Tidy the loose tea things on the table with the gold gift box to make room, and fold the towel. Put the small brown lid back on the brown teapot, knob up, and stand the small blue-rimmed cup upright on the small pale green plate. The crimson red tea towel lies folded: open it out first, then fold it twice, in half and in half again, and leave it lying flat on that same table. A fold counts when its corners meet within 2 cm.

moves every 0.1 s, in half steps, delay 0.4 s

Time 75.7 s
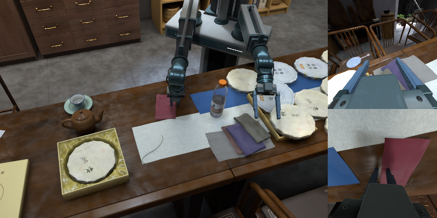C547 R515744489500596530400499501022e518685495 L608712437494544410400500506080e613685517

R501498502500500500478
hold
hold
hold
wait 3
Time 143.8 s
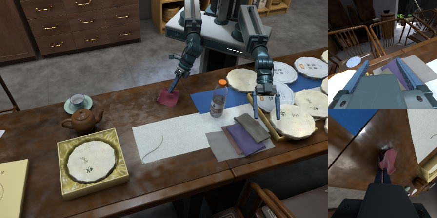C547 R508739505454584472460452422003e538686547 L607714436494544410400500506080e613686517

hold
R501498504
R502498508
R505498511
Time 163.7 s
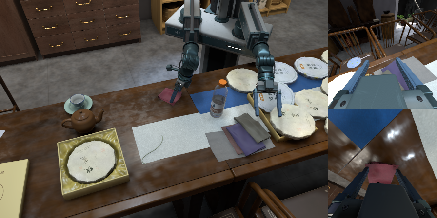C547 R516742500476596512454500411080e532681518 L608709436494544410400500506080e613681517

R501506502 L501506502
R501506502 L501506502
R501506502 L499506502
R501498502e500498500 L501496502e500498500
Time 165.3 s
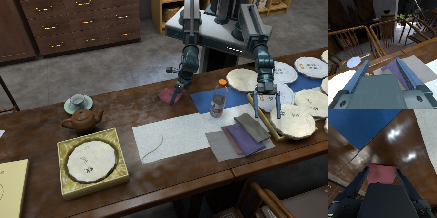C547 R515744500475596514454501411080e532684516 L608712436494544410400500506080e613684517

hold
hold
hold
hold
hold
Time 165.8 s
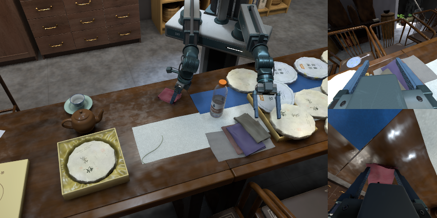C547 R515744500475596514454501411073e532684516 L608712436494544410400500506080e613684517

hold
hold
hold
hold
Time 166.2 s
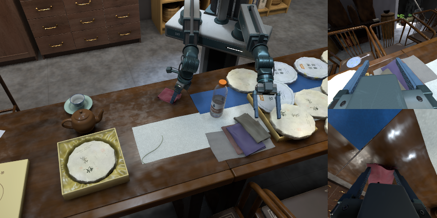C547 R515744500475596514454501411068e532684517 L608712436494544410400500506080e613684517

R501494502 L501492502
R501482502e501484502 L501480502e500484500
R501466502e501470502 L501466502e500470500
R501460502e501462502 L501460502e500462500
R501468502e501470502 L501466502e500470500
R500484500e501486502
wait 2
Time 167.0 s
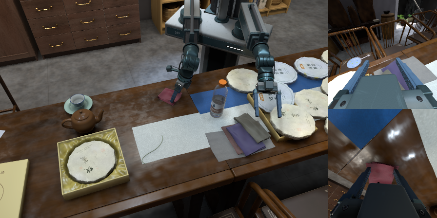C547 R515741500475596514454501411068e532681517 L608708436494544410400500506080e613681517

hold
hold
R499494502 L499494502
R499486502e501488502 L499486502e500488500
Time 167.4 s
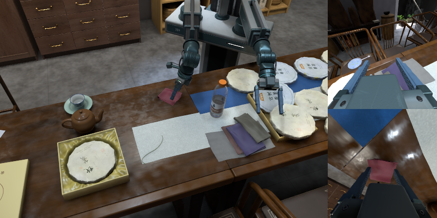C547 R516737500475596514454501411068e532677516 L608705436494544410400500506080e613677517

R501474502e501478502 L499474502e500478500
R501464502e501466502 L501462502e500466500
R501454502e502460501 L501452502e501460502
R499444502e504454501 L501444502e501454502
R501438502e506454498 L501438502e501454504
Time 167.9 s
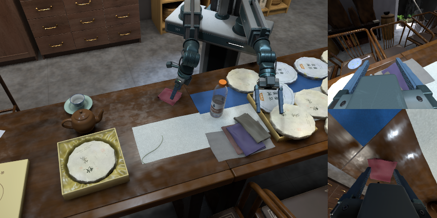C547 R515736500475596514454501411068e532676516 L608703436494544410400500506080e613676517

R501440502e504454499 L501440502e501454504
R501440502e502454501 L499442502e501454502
R499442502e501454502 L499446502e501454502
R499442502e501454502 L499448504e500454500
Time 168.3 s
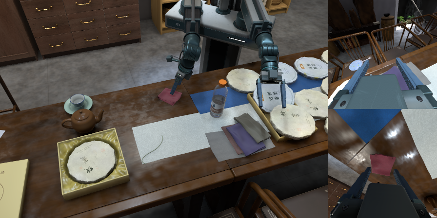C547 R515727500475596514454501411068e532668516 L608694436494543410400500506080e613668517

R501440502e502456501 L501446504e501456502
R501440502e502456501 L501446502e500456500
R501442502e501454502 L501446502e500454500
R499440502497500497500e501454502 L499444502e500454500
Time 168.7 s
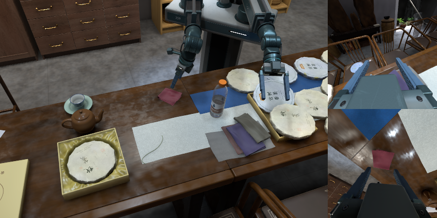C547 R515716500474595515454501411068e533658516 L608683436494542410400500506080e613658518

R499442502e501454502 L499446502e500454500
R501440502e502454499 L501444502e500454500
R501442502e502454499 L501446502e500454500
R501442502e500454500 L501448502e500454500
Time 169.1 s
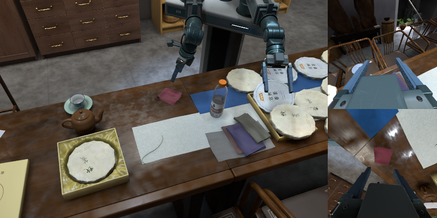C547 R516706500474595515454501411068e533648516 L608673436494542410400500506080e613648518

R499442502e500454500 L499448502e500454500
R499444502e500454500 L499450502e500454500
R501452502e497454503 L501456502e499454498
R501464502e497466503 L501468502e501466498
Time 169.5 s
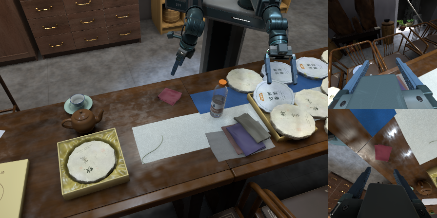C547 R516696500474596514454501411068e533638516 L608663436494542410400500506080e613638518

R499480502e498482501 L501482502e500482500
hold
hold
hold
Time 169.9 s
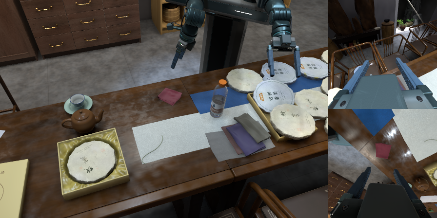C547 R516687500475596514454501411068e532628517 L608654436494544410400500506080e613628517

L499496504
hold
R500498500 L493502506503502497500
R499500496497500497500 L482514509508508490500
R496502493497500495503 L469524514514514482500
